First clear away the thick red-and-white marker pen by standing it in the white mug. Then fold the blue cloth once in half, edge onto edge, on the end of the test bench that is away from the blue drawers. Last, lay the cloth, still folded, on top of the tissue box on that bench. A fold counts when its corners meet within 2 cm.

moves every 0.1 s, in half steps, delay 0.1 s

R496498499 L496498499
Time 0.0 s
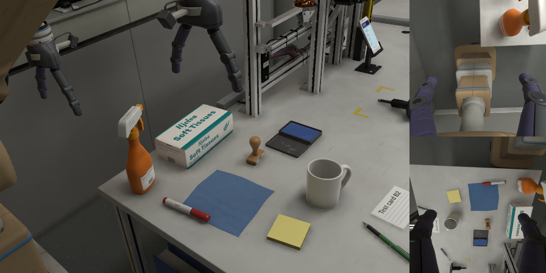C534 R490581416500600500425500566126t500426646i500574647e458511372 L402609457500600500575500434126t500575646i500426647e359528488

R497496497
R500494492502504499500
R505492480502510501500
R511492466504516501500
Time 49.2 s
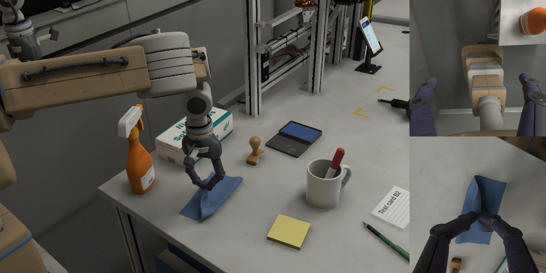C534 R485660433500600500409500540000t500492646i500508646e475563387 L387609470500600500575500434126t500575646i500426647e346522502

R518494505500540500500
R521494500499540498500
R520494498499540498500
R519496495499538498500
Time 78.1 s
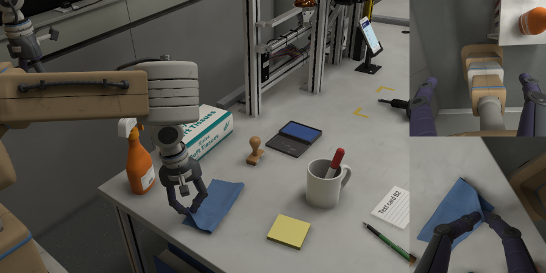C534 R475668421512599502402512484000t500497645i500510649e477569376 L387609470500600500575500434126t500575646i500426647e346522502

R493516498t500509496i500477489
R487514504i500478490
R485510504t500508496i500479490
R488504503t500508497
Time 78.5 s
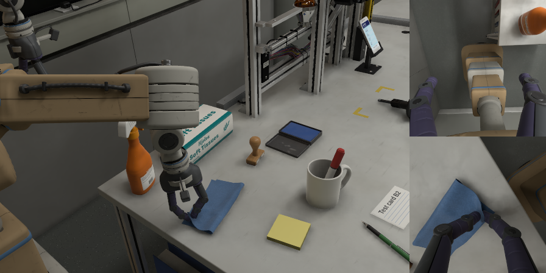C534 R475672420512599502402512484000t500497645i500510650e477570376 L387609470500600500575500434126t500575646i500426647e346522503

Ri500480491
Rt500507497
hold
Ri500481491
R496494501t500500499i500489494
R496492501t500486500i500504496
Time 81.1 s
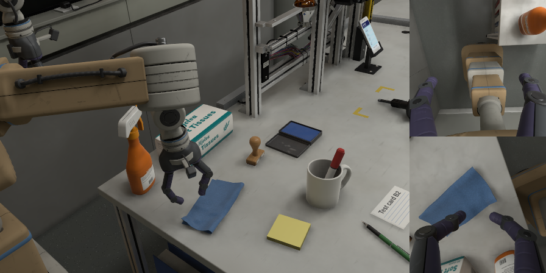C534 R476660425509600503408509463037t500473646i500526647e477563378 L387609470500600500575500434126t500575646i500426647e346522502

R530488533497460505500
R530488533497460503500
R532488533497460503500
R530488533499460502500
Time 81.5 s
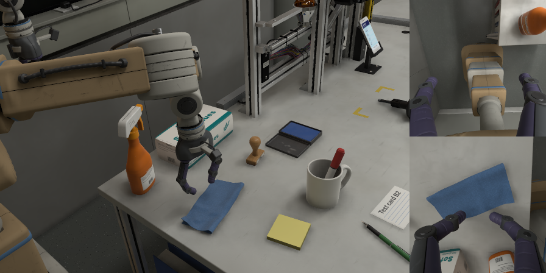C534 R483658433505600502421505438037t500473646i500526647e476561384 L387609470500600500575500434126t500575646i500426647e346522502

R530488533499462502500
R530488533497462503500
R527490528497466503500
R521490523499472502500
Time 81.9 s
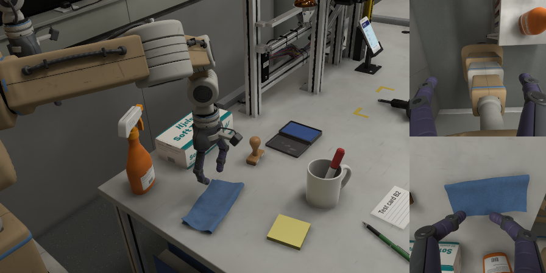C534 R489657440501600501441501419037t500473646i500526647e473560393 L387609470500600500575500434126t500575646i500426647e346522502

R515492517500478500500
R510492512500486500500
R502494506500494500500
hold
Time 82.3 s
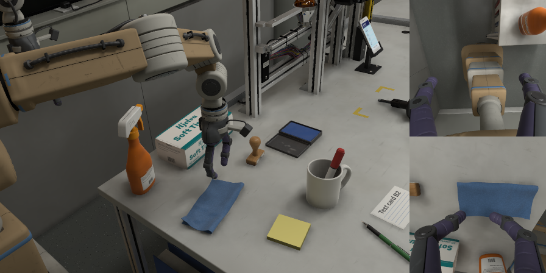C534 R493656443499600500453500412037t500473646i500526647e471560399 L387609470500600500575500434126t500575646i500426647e346522502

hold
hold
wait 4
R488502489501500498500
R477508477503500497500
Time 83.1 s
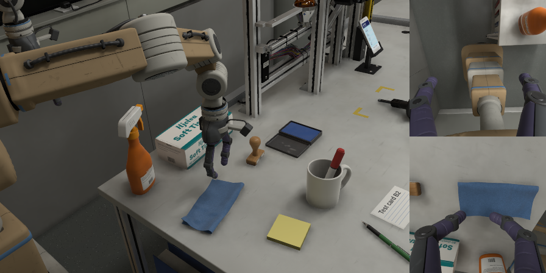C534 R493656443500600500453500412037t500473646i500526647e471560399 L387609470500600500575500434126t500575646i500426647e346522502

R465516464507500496500
R455520457509500495500
R445526447511500495500
R438528443511500495500
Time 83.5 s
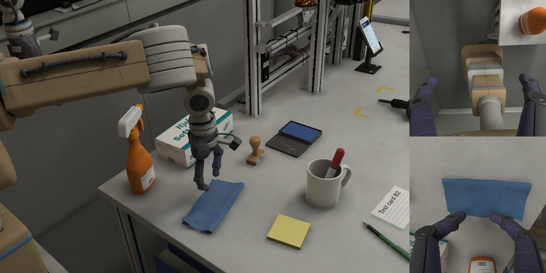C534 R486660436503600505453506412037t500473646i500526647e475561388 L387609470500600500575500434126t500575646i500426647e346522502

R442530448511500495500e510514439
R451530460507500496500
R464528475504500499500
R473526487
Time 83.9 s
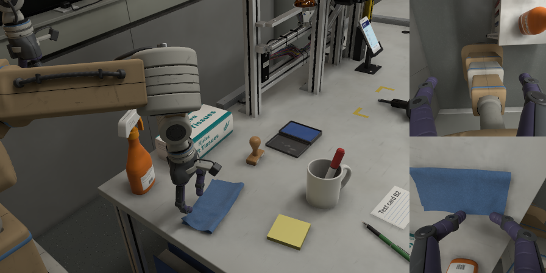C534 R476667426507599512453514413037t500473646i500526647e477564375 L386609470500600500575500434126t500575646i500426647e346523502

R481520493
R484516494
R486510494
R488508495
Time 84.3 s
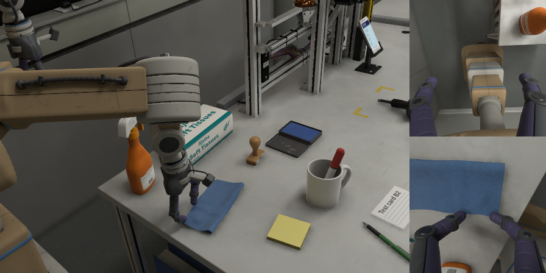C534 R472671424507599512453514413037t500473646i500526647e477567374 L387609470500600500575500434126t500575646i500426647e346523502

R491504498
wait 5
R498496501
hold
hold
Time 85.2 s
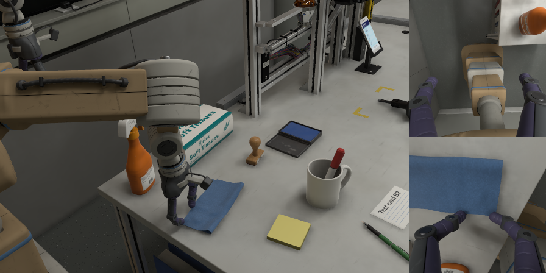C534 R471672424507599512453514413037t500473646i500526646e477568375 L387609470500600500575500434126t500575646i500426647e346523502

R498486501
R500472500
R504456505
R512446513498500501500
R534450532493500504500
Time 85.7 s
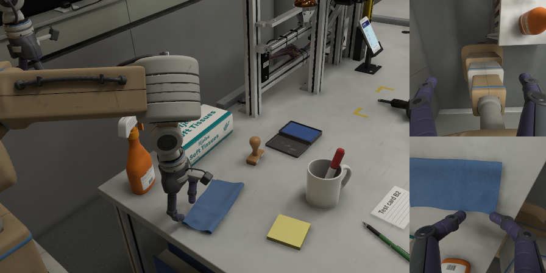C534 R472668424507599512453514413037t500473646i500526647e477566374 L387609470500600500575500434126t500575646i500426647e346523502

R553462549489500505500
R565468561489500505500
R564472559489502505500
R558476550491502505500
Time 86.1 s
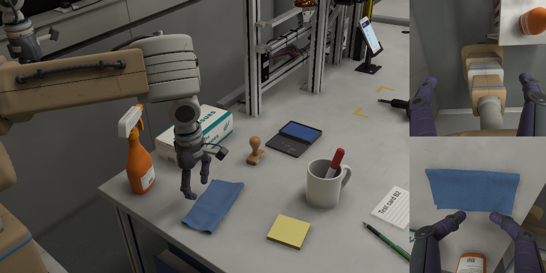C534 R481660433503600507453507412037t500473646i500526647e476561383 L387609470500600500575500434126t500575646i500426647e346523502

R544480539492500502500
R533482528494500500500
R521486521
R509492510
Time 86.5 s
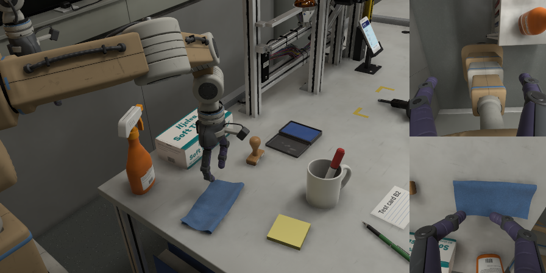C534 R492656442500600501452500412037t500473646i500526647e472561397 L387609470500600500575500434126t500575646i500426647e346523502

R501496502500500500500
hold
hold
hold
